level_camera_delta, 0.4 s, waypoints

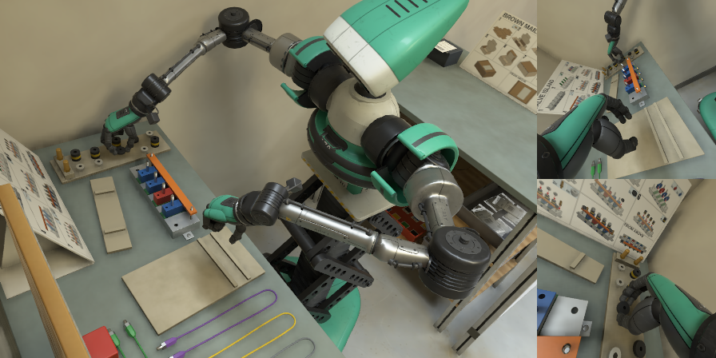R -286 902 1010, 0 100 -1, -96 0 -28, 20, tips 15 28 124, 24 62 125, 6 64 125, -10 40 60, -21 40 54. L 33 789 649, -2 100 0, 72 1 -69, 34, tips 15 -23 124, 23 -71 125, 6 -71 125, -10 -40 66, -21 -39 60. Base. Camera 1801, 11 68 72, 99 -16 0

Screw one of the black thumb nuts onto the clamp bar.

R560452480501510500486t501511497i499494498m500495498r500501497l500501498 L500500500500498500500t500500500i500500500r500500500l500500498 B500500500
